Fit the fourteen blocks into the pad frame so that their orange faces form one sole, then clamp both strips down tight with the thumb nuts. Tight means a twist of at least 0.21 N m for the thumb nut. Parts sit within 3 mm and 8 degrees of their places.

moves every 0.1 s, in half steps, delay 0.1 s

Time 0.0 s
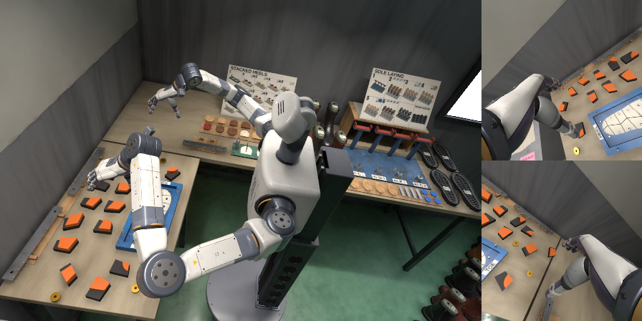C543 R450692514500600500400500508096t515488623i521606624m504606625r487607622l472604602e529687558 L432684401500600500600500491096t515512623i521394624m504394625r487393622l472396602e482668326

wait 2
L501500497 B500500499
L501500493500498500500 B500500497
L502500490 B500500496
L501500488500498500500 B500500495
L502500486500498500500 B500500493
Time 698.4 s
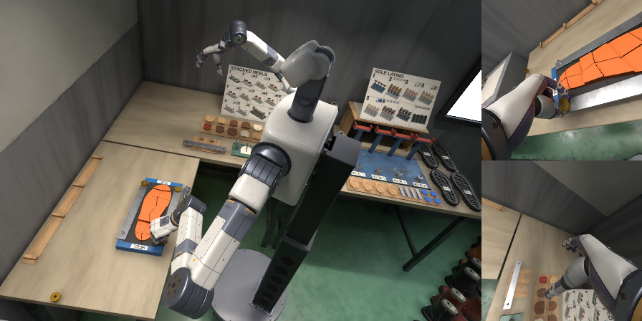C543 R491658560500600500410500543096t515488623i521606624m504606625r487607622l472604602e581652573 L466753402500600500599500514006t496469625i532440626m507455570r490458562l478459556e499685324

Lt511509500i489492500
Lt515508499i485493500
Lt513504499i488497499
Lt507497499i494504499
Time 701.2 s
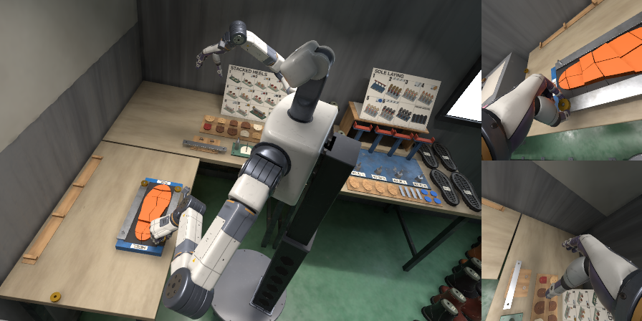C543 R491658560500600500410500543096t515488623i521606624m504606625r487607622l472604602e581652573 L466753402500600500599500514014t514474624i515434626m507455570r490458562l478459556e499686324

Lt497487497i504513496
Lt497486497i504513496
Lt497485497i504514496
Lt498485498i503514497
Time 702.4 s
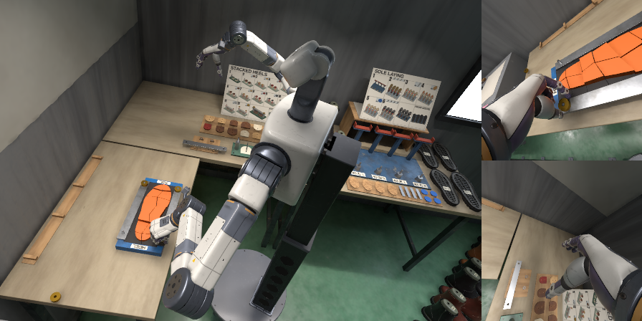C543 R491658560500600500410500543096t515488623i521606624m504606625r487607622l472604602e581652573 L466753402500600500599500514007t496469624i532439626m507455570r490458562l478459556e499686324

Lt516508500i486493500
Lt512502499i489498499
Lt507495499i495506499
Lt502488498i499512498
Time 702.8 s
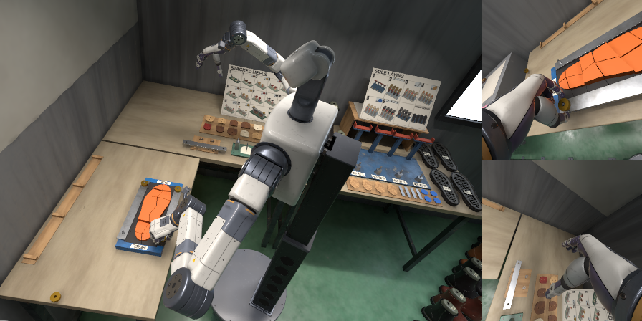C543 R491658560500600500410500543096t515488623i521606624m504606625r487607622l472604602e581652573 L466753402500600500599500514019t513477624i516431625m507455570r490458562l478459556e499686324

Lt501486498i501514498
Lt498489498
Li503512497
Lt497488497i504512496
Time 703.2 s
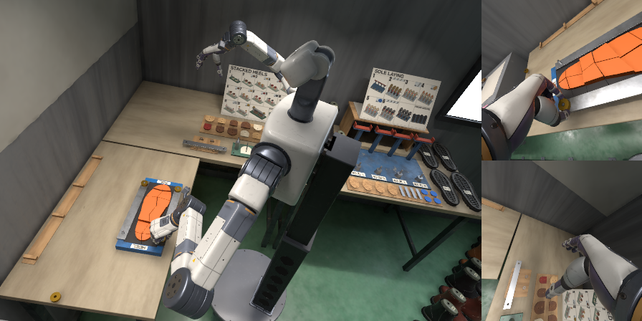C543 R491658560500600500410500543096t515488623i521606624m504606625r487607622l472604602e581652573 L466753402500600500599500514013t514473624i515435626m507455570r490458562l478459556e499686324

Lt496487497i505513496
Lt496486498i504513497
Lt497485498i504514497
Lt498485498
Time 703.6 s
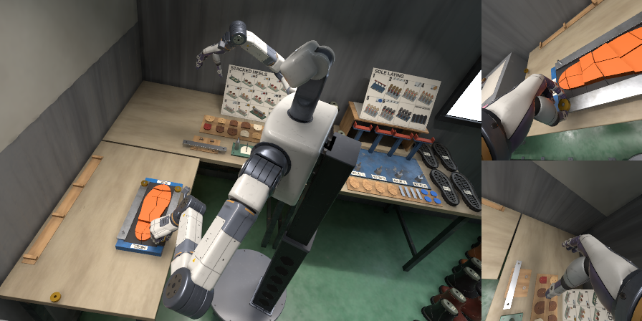C543 R491658560500600500410500543096t515488623i521606624m504606625r487607622l472604602e581652573 L466753402500600500599500514010t506471624i522437626m507455570r490458562l478459556e499686324

Lt500485498i501514496
Lt502486498i499513496
Lt496499500i503501500
Lt495502500i504497500
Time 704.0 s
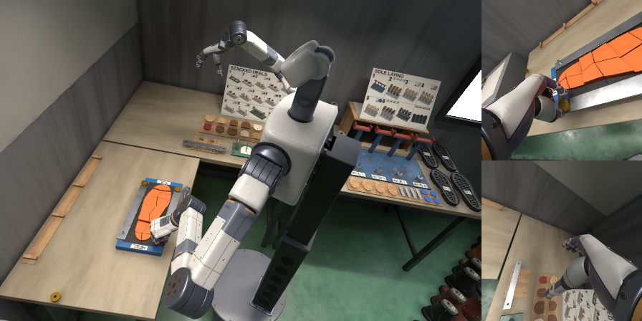C543 R491658560500600500410500543096t515488623i521606624m504606625r487607622l472604602e581652573 L467753402500600500599500514003t500466624i529442625m507455570r490458562l478459556e499686324

Lt496503500i503496500
Lt502506500i498494500
Lt510508500i491492500
Lt515509500i486492500
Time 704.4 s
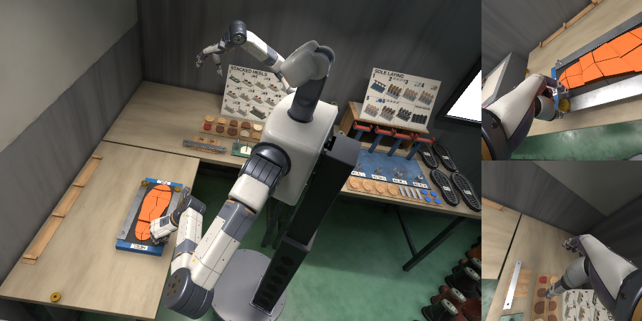C543 R491658560500600500410500543096t515488623i521606624m504606625r487607622l472604602e581652573 L466753402500600500599500514011t498471624i530436626m507455570r490458562l478459556e499686324

Lt514505500i487496500
Lt509498499i493503499
Lt504491499i498510499
Lt502486498i501514498
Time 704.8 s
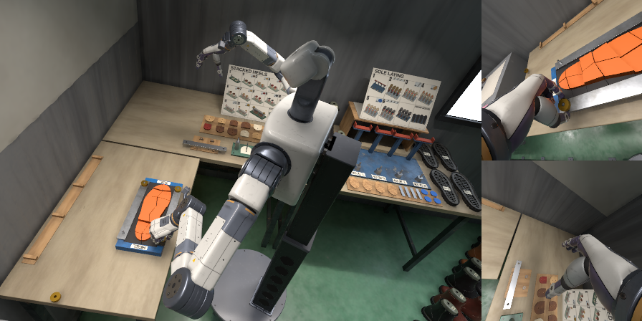C543 R491658560500600500410500543096t515488623i521606624m504606625r487607622l472604602e581652573 L466753402500600500599500514018t513476624i516431625m507455570r490458562l478459556e499686324

Lt498488498i501513498
Li502512497
Lt497488497i503512496
Lt497487497i505512496
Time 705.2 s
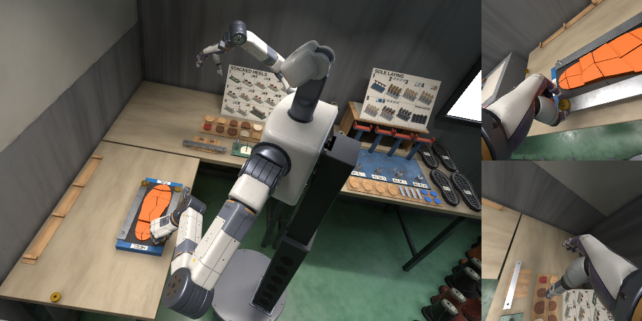C543 R491658560500600500410500543096t515488623i521606624m504606625r487607622l472604602e581652573 L466753402500600500599500514013t513473624i516435626m507455570r490458562l478459556e499686324

Lt496486497i505513496
Lt497485498i505513497
Lt498485498i503514497
Lt499484498i501514497
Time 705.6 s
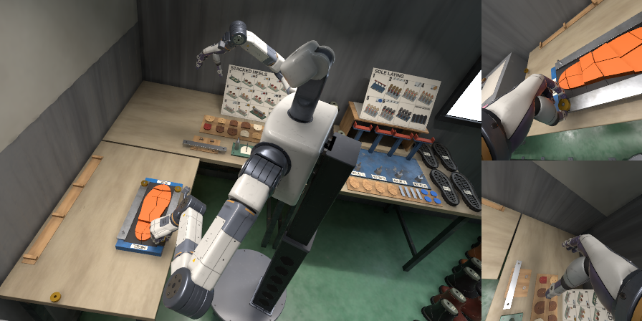C543 R491658560500600500410500543096t515488623i521606624m504606625r487607622l472604602e581652573 L467753402500600500599500514009t505471624i525437626m507455570r490458562l478459556e499686324

Li499514496
Lt497498500i503502500
Lt496501500i504499500
Lt496502500i504497500
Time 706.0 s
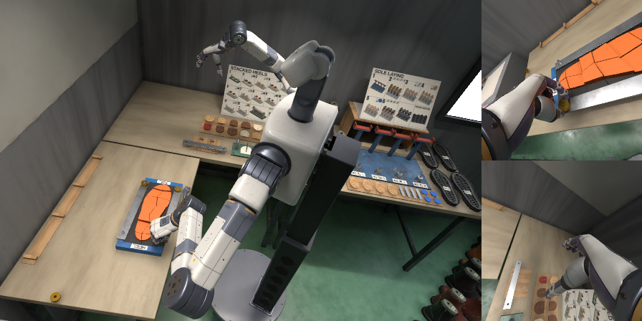C543 R491658560500600500410500543096t515488623i521606624m504606625r487607622l472604602e581652573 L467753402500600500599500514004t500467624i529441626m507455570r490458562l478459556e499686324

Lt499504500i500495500
Lt507507500i494492500
Lt513508500i487492500
Lt515507500i485494500
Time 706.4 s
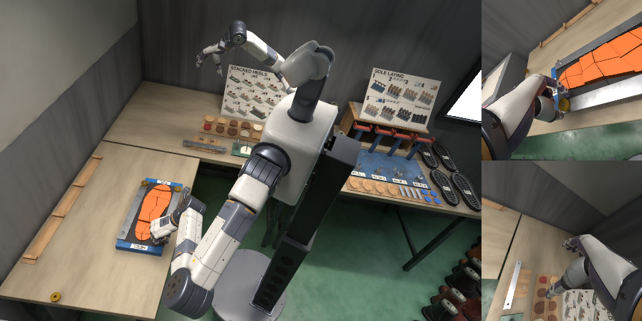C543 R491658560500600500410500543096t515488623i521606624m504606625r487607622l472604602e581652573 L466753402500600500599500514014t501473625i528434626m507455570r490458562l478459556e499686324

Lt510501499i490500499
Lt505494499i496507499
Lt502487498i500513498
Lt502487498i501513498
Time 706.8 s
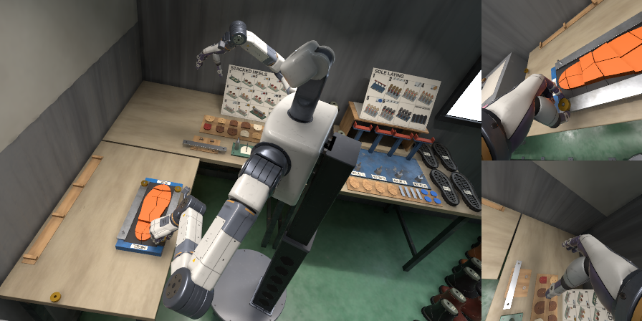C543 R491658560500600500410500543096t515488623i521606624m504606625r487607622l472604602e581652573 L466753402500600500599500514015t514474624i515433625m507455570r490458562l478459556e499686324

Lt499488498i502512497
L500502500t498488498i503512497
Lt497488497i504513496
Lt497487497i505513496
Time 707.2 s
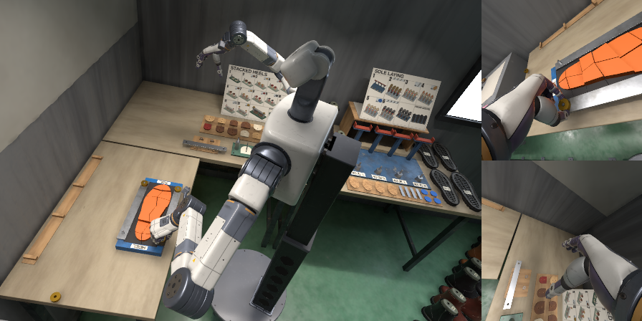C543 R491658560500600500410500543096t515488623i521606624m504606625r487607622l472604602e581652573 L466753402500600500599500514013t512473624i517435626m507455570r490458562l478459556e499686324

Lt497486497i505514496
Lt497485498i504514497
Lt499484499i502514497
Lt501484499i500514497
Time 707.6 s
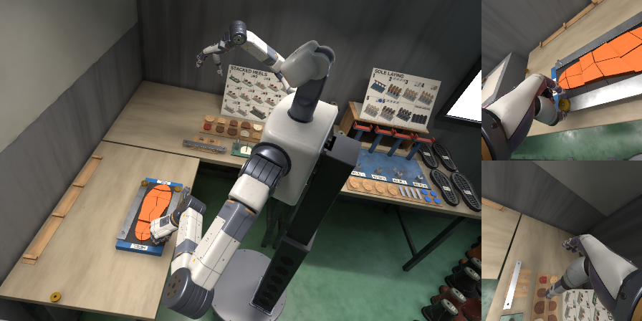C543 R491658560500600500410500543096t515488623i521606624m504606625r487607622l472604602e581652573 L466753402500600500599500514009t503470624i526438626m507455570r490458562l478459556e499686324

Li498513496
Lt496499500i503500500
Lt495502500i504498500
Lt498503500i503496500
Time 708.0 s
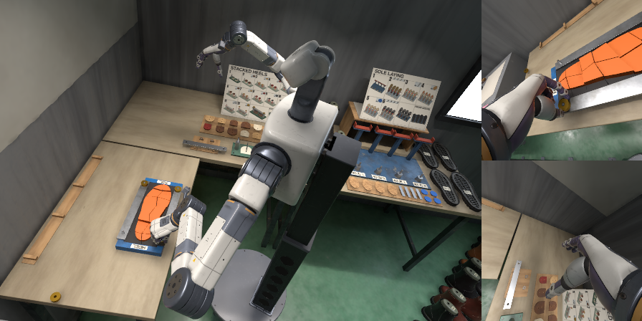C543 R491658560500600500410500543096t515488623i521606624m504606625r487607622l472604602e581652573 L467753402500600500599500514005t498468625i530441626m507455570r490458562l478459556e499686324

Lt504506500i497493500
Lt511509500i489492500
Lt515508500i485493500
Lt513504499i488497499
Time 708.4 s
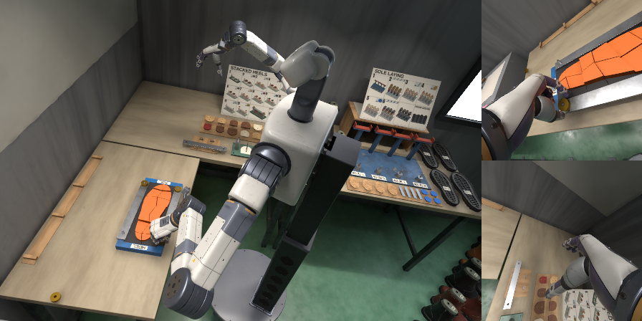C543 R491658560500600500410500543096t515488623i521606624m504606625r487607622l472604602e581652573 L466753402500600500599500514016t504475625i524432626m507455570r490458562l478459556e499686324

Lt507497499i494504499
Lt503490498i499511498
Lt502486498i501514498
Lt499488498i502513498
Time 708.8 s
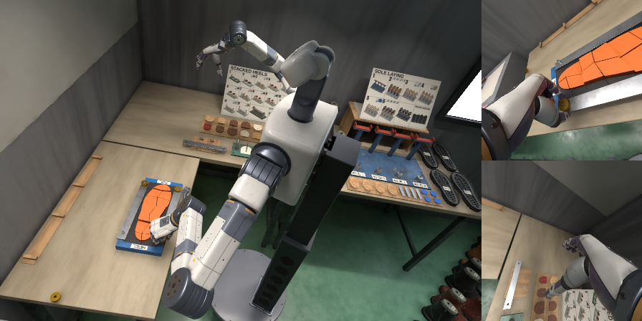C543 R491658560500600500410500543096t515488623i521606624m504606625r487607622l472604602e581652573 L466753402500600500599500514015t514474624i515434625m507455570r490458562l478459556e499686324

Lt498488497
Lt497487497i503513496
Lt497486497i505513496
Lt496485497i505514496
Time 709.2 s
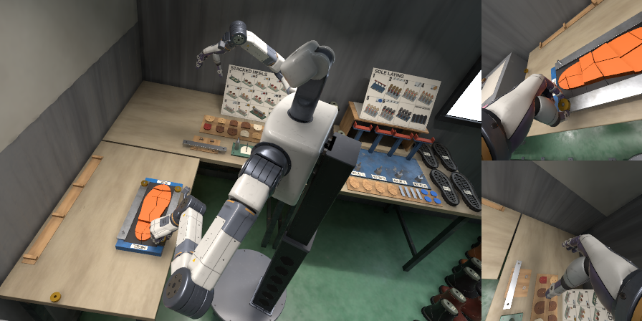C543 R491658560500600500410500543096t515488623i521606624m504606625r487607622l472604602e581652573 L466753402500600500599500514014t512474624i516434626m507455570r490458562l478459556e499686324

Lt496484498i504514497
Lt498484498i502515497
Lt500484498i501515496
Lt502485498i499514496
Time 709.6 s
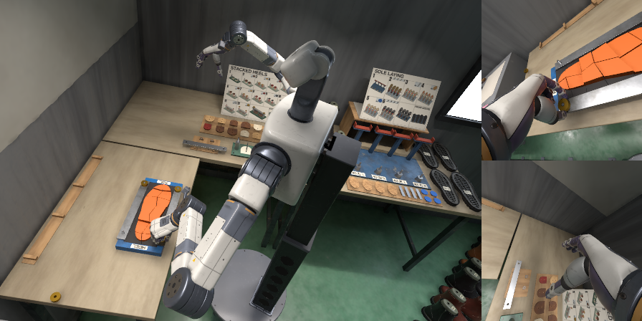C543 R491658560500600500410500543096t515488623i521606624m504606625r487607622l472604602e581652573 L466753402500600500599500514008t503470624i526439626m507455570r490458562l478459556e499686324

Lt497498500i503502500
Lt495501500i504498500
Lt496502500
Lt501505500i499495500
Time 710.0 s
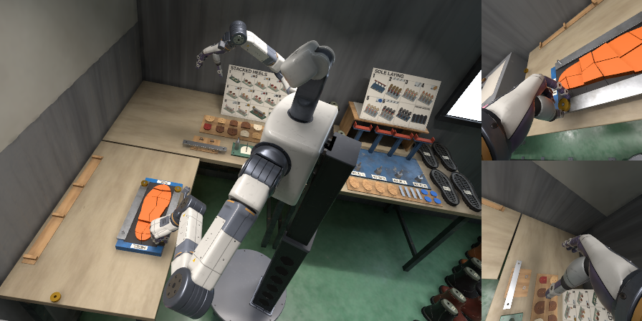C543 R491658560500600500410500543096t515488623i521606624m504606625r487607622l472604602e581652573 L466753402500600500599500514006t497468624i532440626m507455570r490458562l478459556e499686324

Lt508508500i492492500
Lt514508500i486492500
Lt514506500i486494500
Lt510500499i492501499
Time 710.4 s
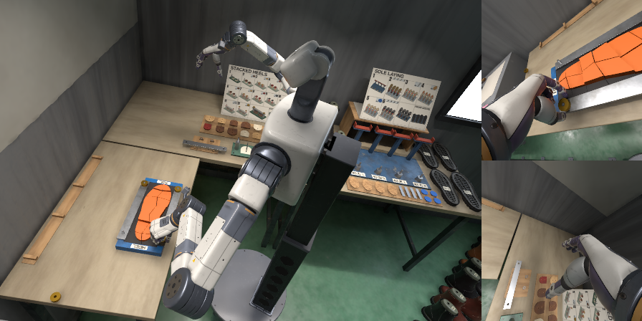C543 R491658560500600500410500543096t515488623i521606624m504606625r487607622l472604602e581652573 L466753402500600500599500514018t508476625i521431626m507455570r490458562l478459556e499686324

Lt505492498i497509498
Lt502487498i500514498
Lt498488498i501513498
Li503512497
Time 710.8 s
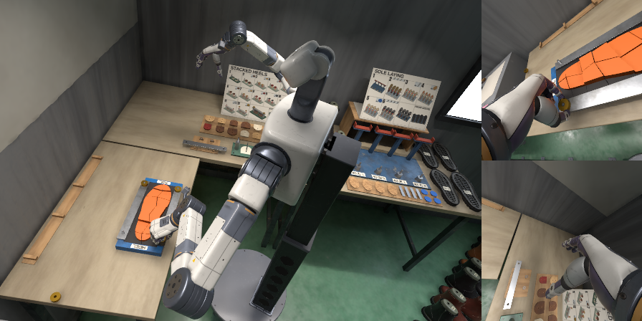C543 R491658560500600500410500543096t515488623i521606624m504606625r487607622l472604602e581652573 L466753402500600500599500514014t514473624i515434626m507455570r490458562l478459556e499686324

Lt497488497
Lt497487497i504513496
Lt497486498i504513497
Lt497485498i504513497
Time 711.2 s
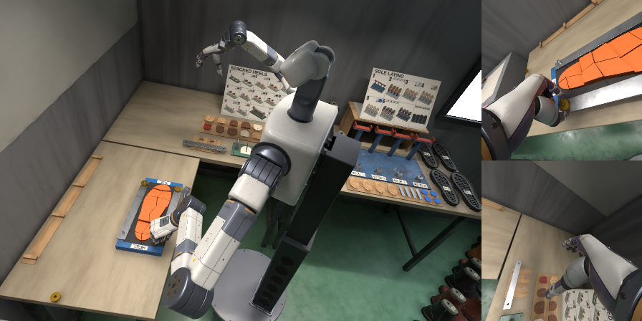C543 R491659560500600500410500543096t515488623i521606624m504606625r487607622l472604602e581652573 L466753402500600500599500514012t509473624i519435626m507455570r490458562l478459556e499686324

Lt498485498i504514497
Lt499485498i502514496
Lt501485498i500514496
Lt497498500i503502500
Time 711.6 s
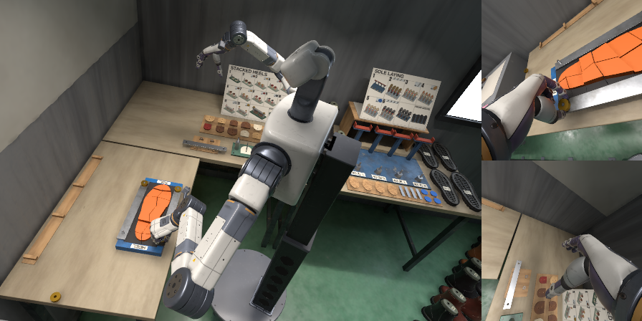C543 R491658560500600500410500543096t515488623i521606624m504606625r487607622l472604602e581652573 L467753402500600500599500514006t502469624i526439626m507455570r490458562l478459556e499686324

Lt496500500i504499500
Lt495502500i505498500
Lt498504500i501496500
Lt505507500i495493500
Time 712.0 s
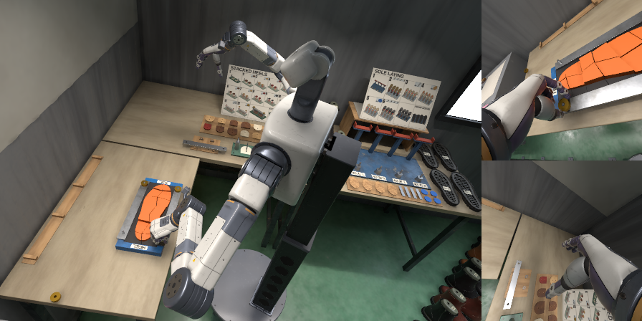C543 R491658560500600500410500543096t515488623i521606624m504606625r487607622l472604602e581652573 L466753402500600500599500514007t496469624i532439626m507455570r490458562l478459556e499686324

L500500500t513508500i488492500
Lt516507500i486494500
Lt511503499i489498499
Lt506495499i495505499
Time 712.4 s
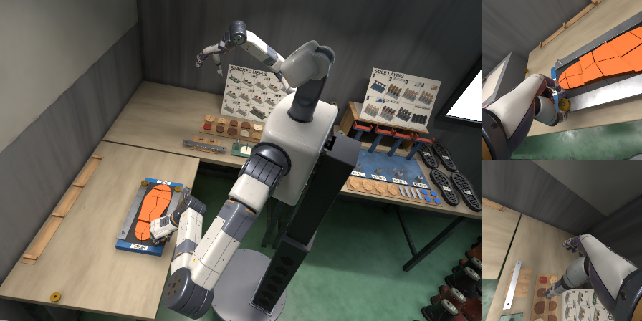C543 R491658560500600500410500543096t515488623i521606624m504606625r487607622l472604602e581652573 L466753402500600500599500514019t511477625i518430626m507455570r490458562l478459556e499686324

Lt502488498i499512498
Lt502486498i501514498
Lt499489498i502512498
Lt498489497i503512497
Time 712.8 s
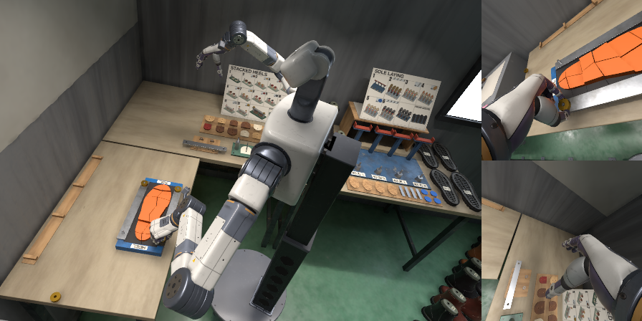C543 R491658560500600500410500543096t515488623i521606624m504606625r487607622l472604602e581652573 L466753402500600500599500514013t514473624i515435626m507455570r490458562l478459556e499686324

Lt497488497i504512496
Lt496487497i504513496
Lt496486498i504513497
Lt497485498i504513497
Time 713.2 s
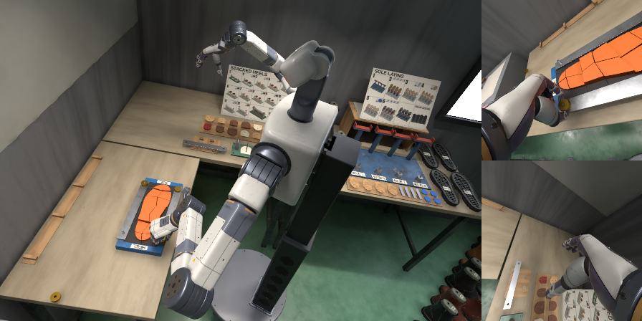C543 R491658560500600500410500543096t515488623i521606624m504606625r487607622l472604602e581652573 L466753402500600500599500514012t509472624i520436625m507455570r490458562l478459556e499686324

Lt499484498i503514497
Lt500485498i501514496
Lt502486498i499513496
Lt496499500i503501500
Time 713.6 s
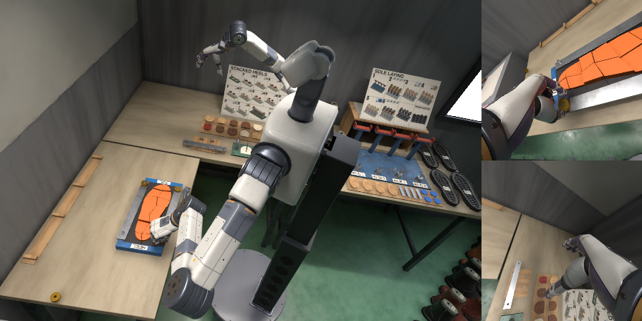C543 R491658560500600500410500543096t515488623i521606624m504606625r487607622l472604602e581652573 L466753402500600500599500514005t502468624i527440626m507455570r490458562l478459556e499686324

Lt495502500i505498500
Lt497503500i504496500
Lt502506500i498494500
Lt510508500i491492500
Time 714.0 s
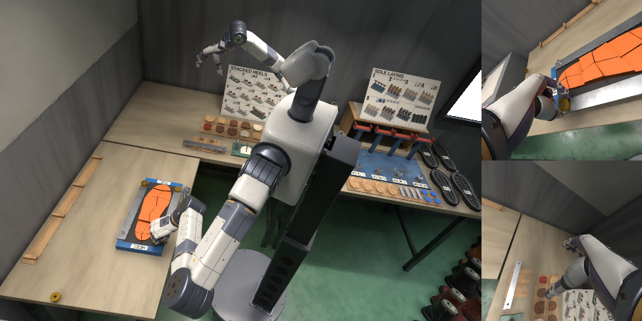C543 R491658560500600500410500543096t515488623i521606624m504606625r487607622l472604602e581652573 L466753402500600500599500514007t496469624i533438626m507455570r490458562l478459556e499686324

Lt515508500i485492500
Lt514505500i487496500
Lt508499499i492502499
Lt504491498i498510498
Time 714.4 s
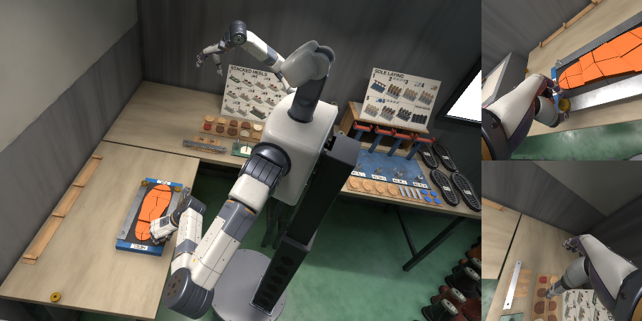C543 R491658560500600500410500543096t515488623i521606624m504606625r487607622l472604602e581652573 L466753402500600500599500514019t513477624i517430626m507455570r490458562l478459556e499686324

Lt502486498i501514498
Lt499488498i502513498
Lt498489498
Lt497488498i503512497
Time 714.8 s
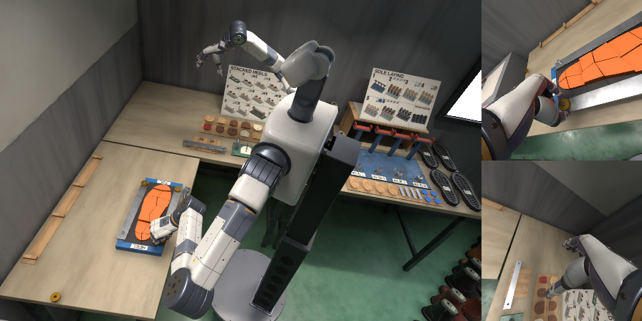C543 R491658560500600500410500543096t515488623i521606624m504606625r487607622l472604602e581652573 L466753402500600500599500514013t514473624i516435626m507455570r490458562l478459556e499686324

Lt496487497i504512496
Lt496486497i505513496
Lt497485497i505513496
Lt498485498i503514497
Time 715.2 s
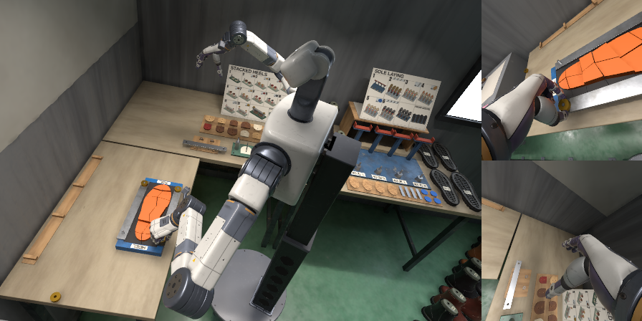C543 R491658560500600500410500543096t515488623i521606624m504606625r487607622l472604602e581652573 L466753402500600500599500514011t507472624i522436626m507455570r490458562l478459556e499686324

Lt499484499i501514497
Li499514497
Lt497497500i503502500
Lt496501500i504499500
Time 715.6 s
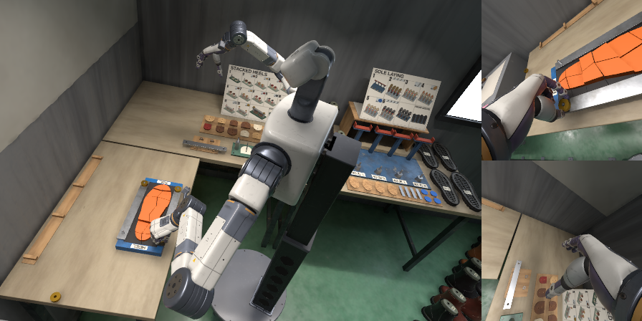C543 R491658560500600500410500543096t515488623i521606624m504606625r487607622l472604602e581652573 L466753402500600500599500514004t500467625i529441626m507455570r490458562l478459556e499686324

Lt496502500i504497500
L500502500t500504500i501495500
Lt507507500i494493500
Lt514509500i487492500
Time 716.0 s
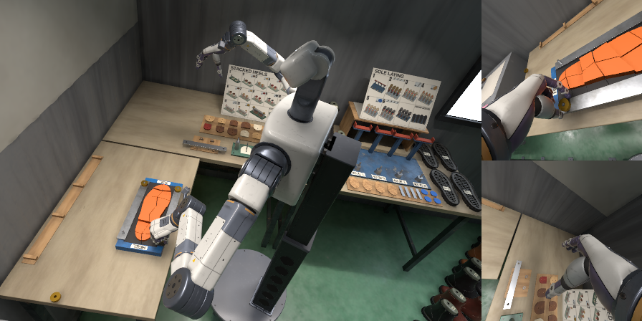C543 R491658560500600500410500543096t515488623i521606624m504606625r487607622l472604602e581652573 L466753402500600500599500514008t496469625i532438626m507455570r490458562l478459556e499686324

Lt515507499i485494499
Lt510501499i490500499
Lt505494499i496507499
Lt502488498i500513498
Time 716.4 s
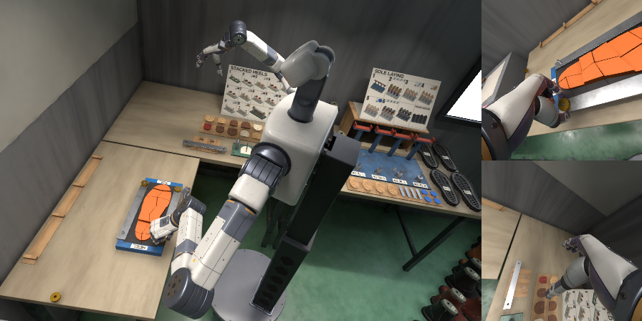C543 R491658560500600500410500543096t515488623i521606624m504606625r487607622l472604602e581652573 L466753402500600500599500514018t513476624i516431625m507455570r490458562l478459556e499686324

Lt501487498i501513498
Lt498488497i502512497
Li503512497
Lt497488497i504513496
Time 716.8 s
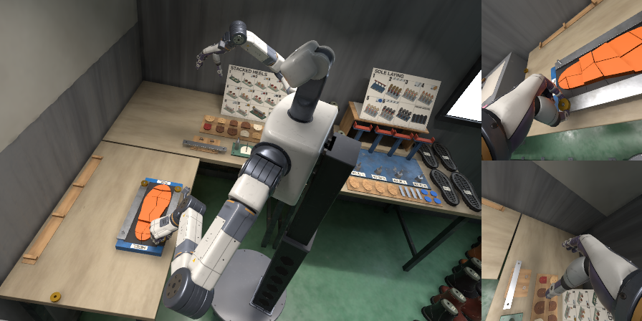C543 R491658560500600500410500543096t515488623i521606624m504606625r487607622l472604602e581652573 L466753402500600500599500514013t513473624i516435626m507455570r490458562l478459556e499686324

Lt497487498i505513497
Lt496486498i505514497
Lt497484498i504514497
Lt499484498i502514496
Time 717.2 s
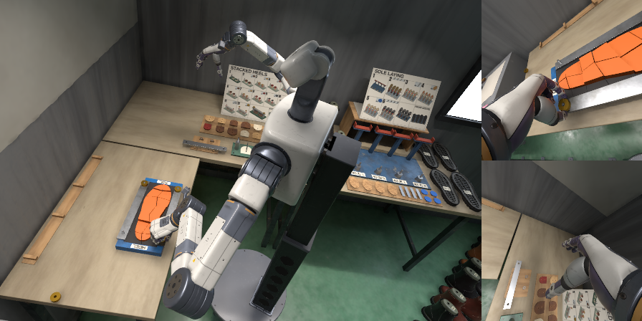C543 R491658560500600500410500543096t515488623i521606624m504606625r487607622l472604602e581652573 L466753402500600500599500514010t505471624i525437626m507455570r490458562l478459556e499686324

Lt501484498i500514496
Li498514496
Lt496499500i503500500
Lt495502500i504497500
